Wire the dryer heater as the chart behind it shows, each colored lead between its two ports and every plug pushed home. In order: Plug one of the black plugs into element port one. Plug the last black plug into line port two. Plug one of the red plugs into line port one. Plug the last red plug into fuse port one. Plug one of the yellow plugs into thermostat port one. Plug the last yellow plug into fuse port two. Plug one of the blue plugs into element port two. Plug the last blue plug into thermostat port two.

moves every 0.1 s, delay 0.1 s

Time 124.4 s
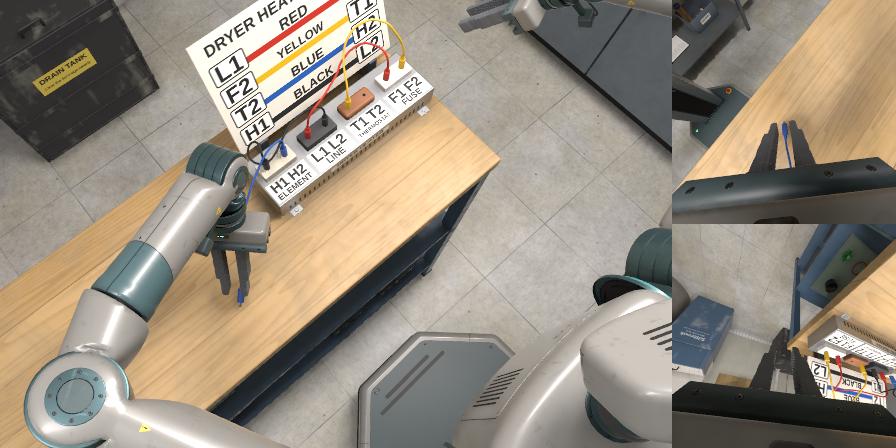C571 R560721431443576531451499413027e678674379 L453741301497592461400500509021e427661248

L500517497507502500500
L500520498
L500520498
L501516499501500499500
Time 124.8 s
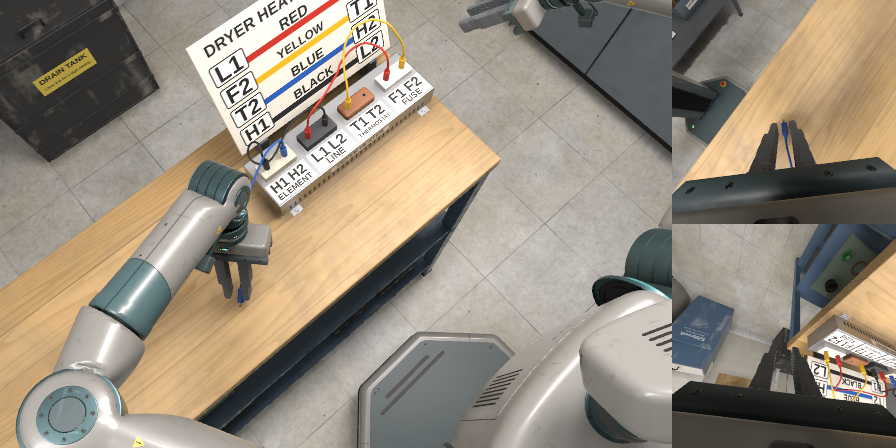C571 R560721431443576531451499413027e678674379 L453747300496594467401500511021e425665245

L501510499
hold
hold
hold
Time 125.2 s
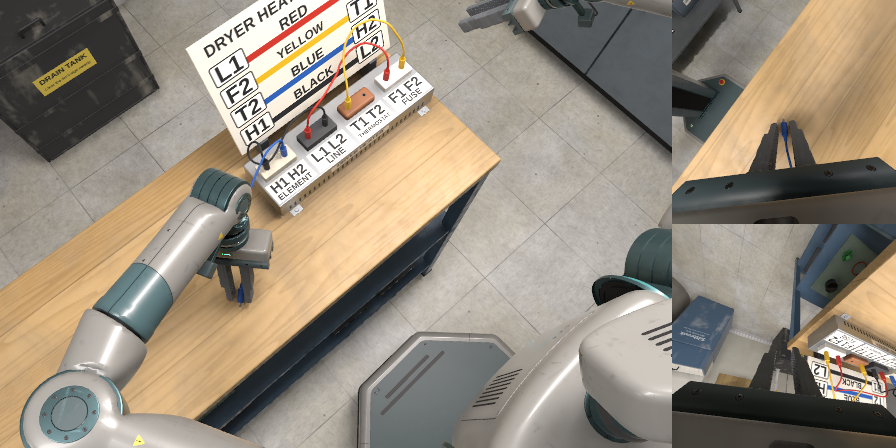C571 R560721431443576531451499413027e678674379 L453749300497594467401500511021e425666245

L500499499500500500478
hold
hold
hold
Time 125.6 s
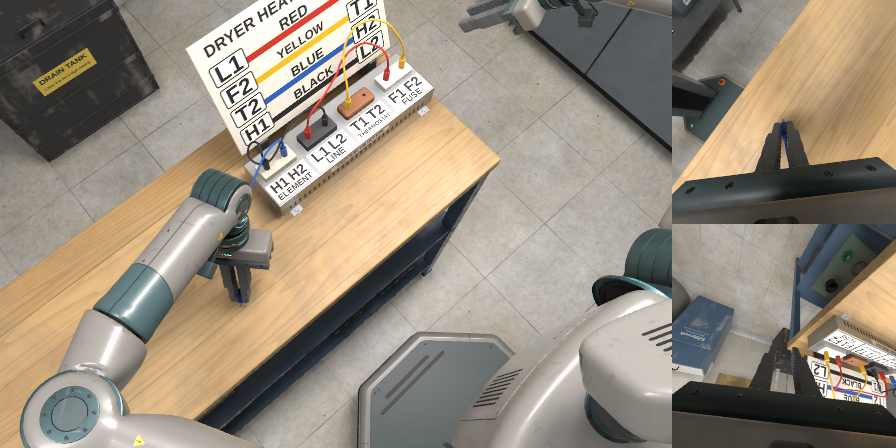C571 R560721431443576531451499413027e678674379 L453749300497594467401500511010e425666245

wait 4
L500497499501500500500
L501493501
L503486504503499501500
L505480507504498501500
L507471511505497502500e504482502
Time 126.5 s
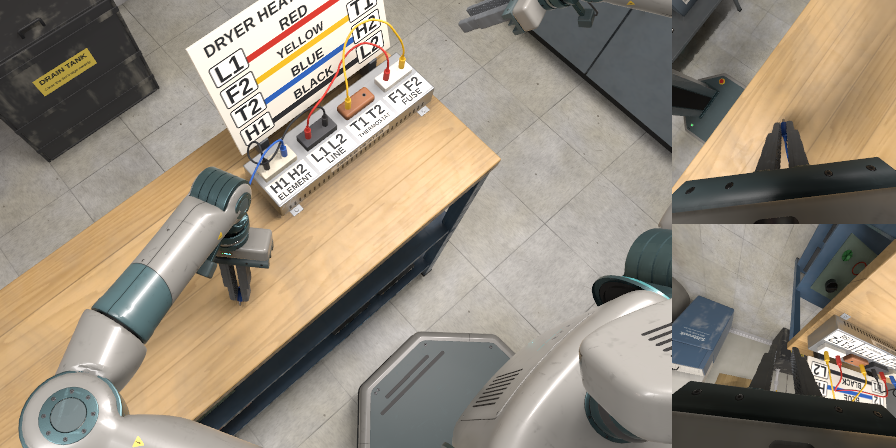C571 R560721431443576531451499413027e678674379 L454746302496595469400499510010e425664245

L508464516506496502500
L511456522509495502500
L514451527511494502500
L516448531512493503500e511469508
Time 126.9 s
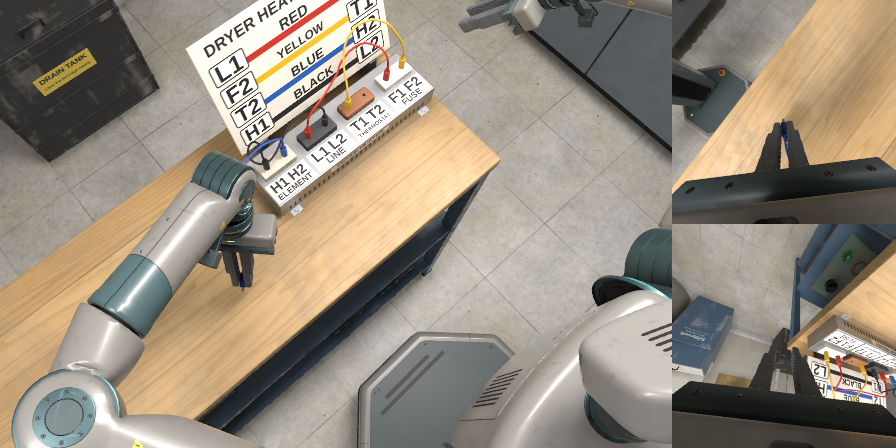C571 R560721431443576531451499413027e678674379 L457733309496597477400496504010e427657246

L518447534512492503500
L519447537513492503500
L520449538513492503500
L521450538514493503500
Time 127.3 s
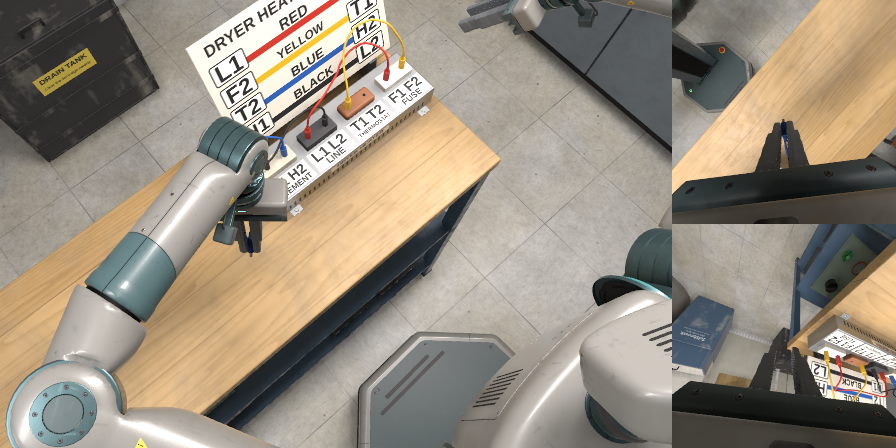C571 R560721431443576531451499413027e678674379 L464716321493599491400493495010e432646250

L521451539514492504500e519471517
L523454541514492504500
L524458543515492504500
L526463546515492504500
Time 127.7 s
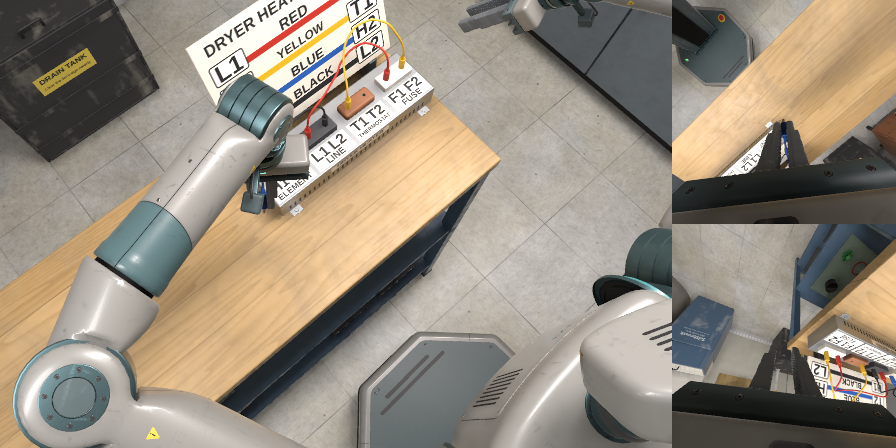C571 R560721431443576531451499413027e678673379 L470702333490599504402490486010e438637255

L527468549516492504500e526479526
L529476551516491504500
L530485552517491504500
L533496552517491504500
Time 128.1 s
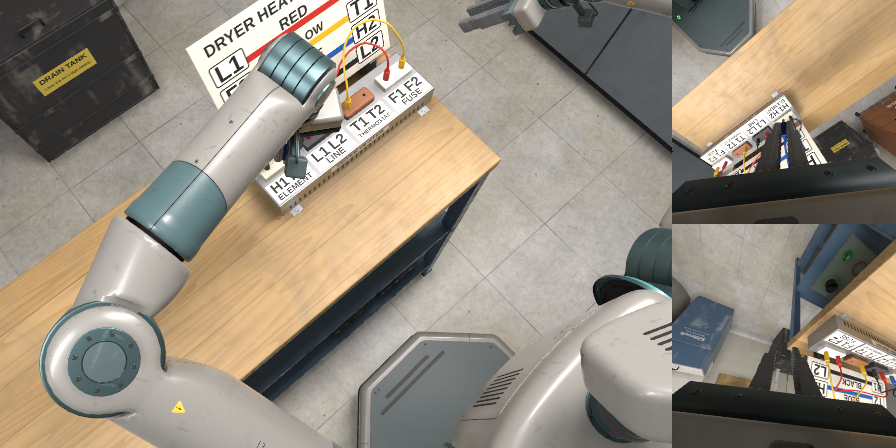C571 R560721431443576531451499413027e677673379 L480692351483596521404489473010e447631264

L535504552517491504500
L535511552516492504500e531500538
L535515551516492504500
L534519550515492504500
